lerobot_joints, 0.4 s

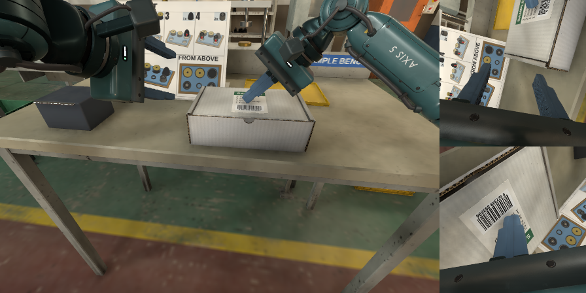R joints 90 23 -60 78 -82 81 -111, 547 -2 95, 16 64 -75, 17 73 66, 0. L joints 97 56 -59 132 -114 78 -24, 458 145 160, 83 -32 -46, -49 -1 -87, 60. Torso joints 139. Base. Head 7 36. Camera 116 11 263, 81 10 -58, 12 -99 0
{"right_j1.pos": 90.1, "right_j2.pos": 22.9, "right_j3.pos": -59.7, "right_j4.pos": 78.0, "right_j5.pos": -81.6, "right_j6.pos": 80.8, "right_j7.pos": -110.7, "right_grip.pos": 0, "left_j1.pos": 96.7, "left_j2.pos": 56.3, "left_j3.pos": -58.8, "left_j4.pos": 131.6, "left_j5.pos": -113.7, "left_j6.pos": 78.2, "left_j7.pos": -24.4, "left_grip.pos": 54, "t1.pos": 138.5, "forward.pos": 0.0, "left.pos": 0.0, "turn_left.pos": 0.0, "pan.pos": 7.0, "tilt.pos": 35.6}

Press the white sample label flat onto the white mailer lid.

{"right_j1.pos": 89.4, "right_j2.pos": 24.6, "right_j3.pos": -59.6, "right_j4.pos": 82.6, "right_j5.pos": -81.7, "right_j6.pos": 80.3, "right_j7.pos": -107.9, "right_grip.pos": 0, "left_j1.pos": 96.7, "left_j2.pos": 56.4, "left_j3.pos": -58.8, "left_j4.pos": 131.6, "left_j5.pos": -113.8, "left_j6.pos": 78.2, "left_j7.pos": -24.4, "left_grip.pos": 54, "t1.pos": 138.7, "forward.pos": 0.0, "left.pos": 0.0, "turn_left.pos": 0.0, "pan.pos": 7.0, "tilt.pos": 35.6}
